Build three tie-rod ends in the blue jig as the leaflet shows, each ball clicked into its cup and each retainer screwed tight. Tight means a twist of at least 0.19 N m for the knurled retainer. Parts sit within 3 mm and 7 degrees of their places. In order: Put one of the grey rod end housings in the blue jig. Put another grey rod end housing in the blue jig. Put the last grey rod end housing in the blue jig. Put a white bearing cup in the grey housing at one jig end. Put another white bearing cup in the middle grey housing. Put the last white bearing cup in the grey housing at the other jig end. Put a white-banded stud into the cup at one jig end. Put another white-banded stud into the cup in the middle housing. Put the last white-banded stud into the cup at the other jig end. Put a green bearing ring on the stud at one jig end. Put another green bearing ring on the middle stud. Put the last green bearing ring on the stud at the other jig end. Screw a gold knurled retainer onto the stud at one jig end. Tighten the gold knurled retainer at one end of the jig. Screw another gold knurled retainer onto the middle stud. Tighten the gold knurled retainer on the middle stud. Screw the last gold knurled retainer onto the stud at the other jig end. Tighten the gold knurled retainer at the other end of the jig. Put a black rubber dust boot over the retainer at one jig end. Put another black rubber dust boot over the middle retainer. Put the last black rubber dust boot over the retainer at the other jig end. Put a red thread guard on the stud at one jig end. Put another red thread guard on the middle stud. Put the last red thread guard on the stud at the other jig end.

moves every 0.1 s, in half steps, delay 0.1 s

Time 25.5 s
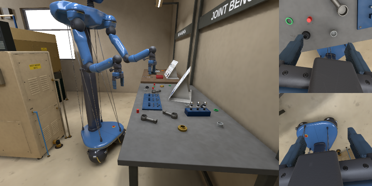C518 R456575516500600500453500412094e385536548 L533556589500600500453500412094e466521625

hold
R500494500 L500494500
R500480500e500482500 L500480500e500482500
R500468500e500466500 L500468500e500468500
R500470500e499464502 L499470502e499466502
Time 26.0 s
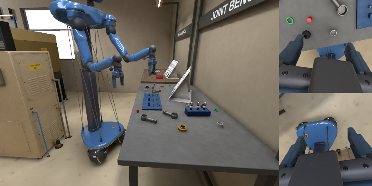C518 R456572516500600500453500412094e385535548 L534553589500600500453500412094e466519625

R499482502e499478502 L497482500e499480502
hold
hold
hold
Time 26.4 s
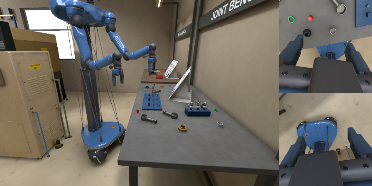C518 R456569516500600500453500412094e385530548 L533550589500600500453500412094e466514625

hold
hold
L499498502 B500499502
B502496509
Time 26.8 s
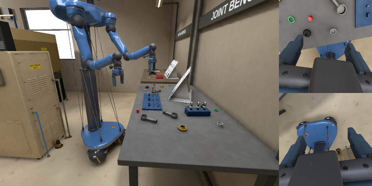C518 R456569516500600500453500412094e385530548 L533550589500600500453500412094e466514625

B504492519
B506488529
B508484539
B511481547
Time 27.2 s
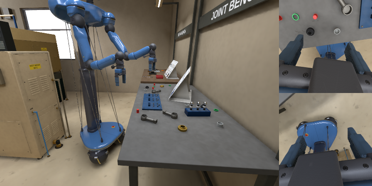C518 R462568518500600500459500409094e389530545 L534550596500600500459500409094e465514626

B513478555
B514475562
B515473568
B516471572
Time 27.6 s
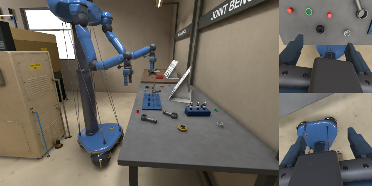C518 R478569522500600500476500403094e400530537 L536550612500600500476500403094e462514630

B518470576
B518469578
B518469578
B518469578
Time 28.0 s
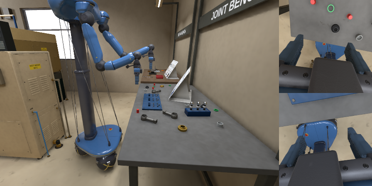C518 R498569533500600500499500400094e418530529 L532550634500600500500500400094e457514634

B518470575
B516471572
B515473568
B514475562
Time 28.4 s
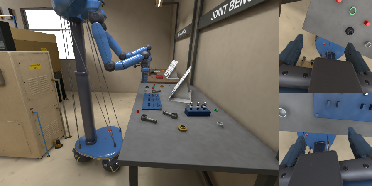C518 R514569548500600500522500402094e438530526 L525550654500600500522500403094e451514637

B512478555
B510481547
B508485538
B506488529
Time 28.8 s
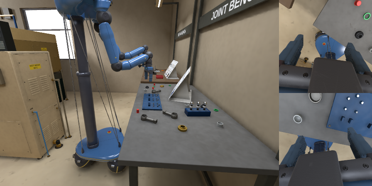C518 R523569561500600500538500407094e452530527 L517550667500600500538500407094e446514638

B504492519
B502496509
hold
hold
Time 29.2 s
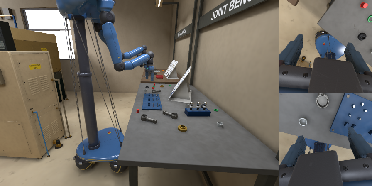C518 R526569565500600500542500409094e458530528 L514550671500600500542500409094e444514638

hold
hold
hold
R499502484500504500460
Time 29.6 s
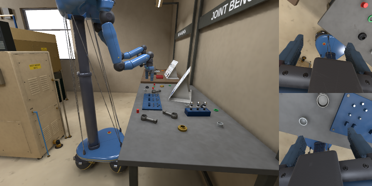C518 R525569565500600500542500409094e457530527 L513550671500600500542500409094e444514638

R500504464500506500460
R499508439500512500460
R499512416500518500500
R500514402500520500500
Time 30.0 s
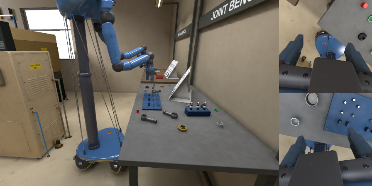C518 R525570555500600500535500406088e455531525 L514550671500600500542500409094e444514638

R499514396498520499462
R501514397498520499500
R500514399497520500500
R500514399497520500500
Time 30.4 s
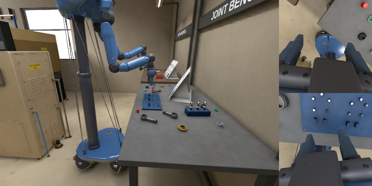C518 R525573532500600501521501402054e449532520 L514550670500600500542500409094e444514638

R501514397498520499500
R501514397500520500500
R499514396499520502500
R499514396497522500500
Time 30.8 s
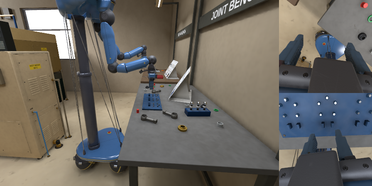C518 R525576510500600501505501400042e447532518 L514550671500600500542500409094e444514638

R501514397498522499500
R503514398498520499500
R501514397497520500500
R502514396497520500500
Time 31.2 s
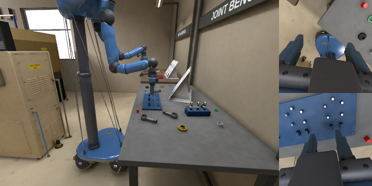C518 R525580487500600501489501401042e450531515 L514550671500600500542500409094e444514638

R502514396497520500500
R502512396498520499500
R501512397498520499500
R501514397499522502500
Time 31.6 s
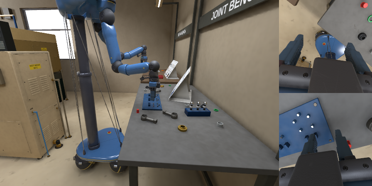C518 R526583464500600501474501403042e457530508 L514550671500600500542500409094e444514638

R501514397499520502500
R502512396498520499500
R501512397498520499500
R501512400497520500500
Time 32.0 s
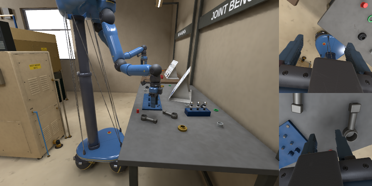C518 R526586442500600501459501409042e466526496 L514550671500600500542500409094e444514638

R501510407497518500500
R500508432500514500500
R500504457500510500500
R500500480
